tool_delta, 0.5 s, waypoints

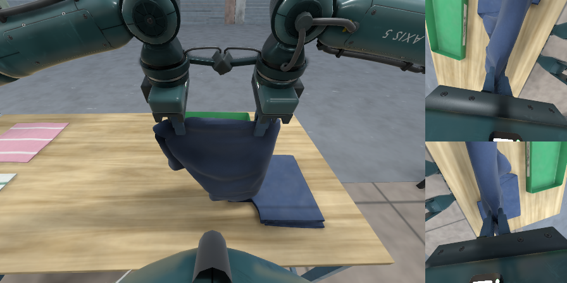R 99 221 289, 0 98 21, 1 -21 98, 9. L -69 220 292, 0 98 21, 0 21 -98, 8. Base. Head 0 42. Camera 1346, 0 67 74, 100 0 0

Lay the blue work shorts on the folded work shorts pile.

R500500500500500500496 L500500500500500500496 B499428499
